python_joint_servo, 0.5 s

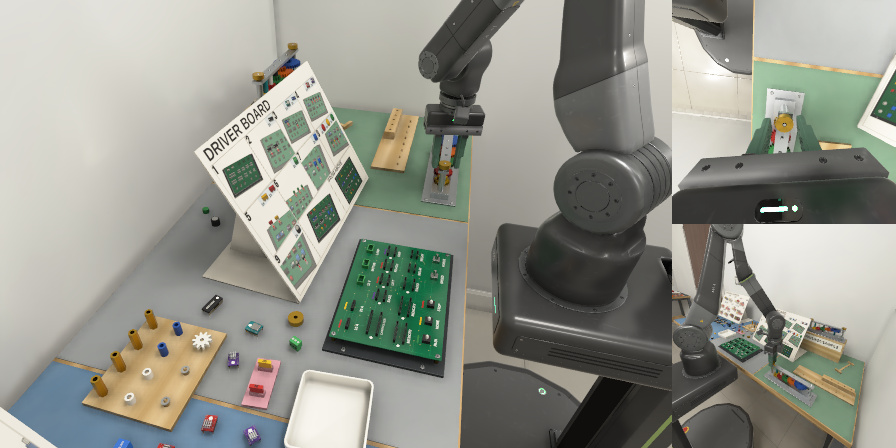R joints 38 30 115 0 36 -141, 286 -260 893, 0 0 -100, 98 21 0, 35. Torso joints 460. Camera 305 602 1372, 20 -76 -62, -97 -26 1
arm.servo_j([0.666, 0.518, 2.003, 0.002, 0.624, -2.455])
arm.gripper.move(0.035)
torso.move(0.460)

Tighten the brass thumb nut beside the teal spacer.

arm.servo_j([0.663, 0.516, 2.006, -0.001, 0.615, -2.721])
arm.gripper.move(0.000)
